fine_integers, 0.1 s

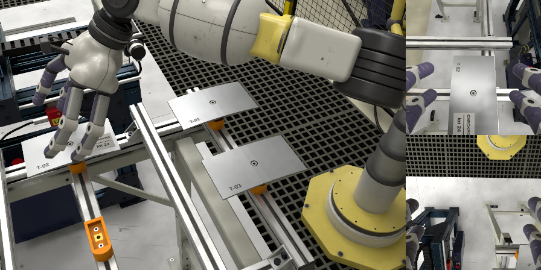R 576 12 236, 0 0 -100, -59 81 0, 202, tips 29 -117 235, 29 116 235, -29 116 235, -29 -116 235. L 1015 636 130, 49 33 -80, 56 -83 0, 149, tips 29 87 235, 29 -87 234, -29 -88 235, -29 88 235. Camera 578 1228 783, 12 -68 -72, -98 -18 1
57646,1162,23647,9735,-29865,-5,20170,2948,-11666,23462,2948,11646,23468,-2948,11646,23468,-2948,-11644,23469,101456,63647,13025,-26972,-8234,-8906,14937,2949,8749,23453,2948,-8748,23442,-2948,-8797,23468,-2948,8777,23469

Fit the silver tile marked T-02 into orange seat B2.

57612,1157,23660,9737,-29871,-2,20170,2948,-11659,23465,2948,11635,23473,-2948,11635,23473,-2948,-11635,23473,98833,62981,16525,-26941,-8262,-8895,14938,2949,8770,23450,2948,-8706,23511,-2948,-8823,23507,-2948,8791,23506
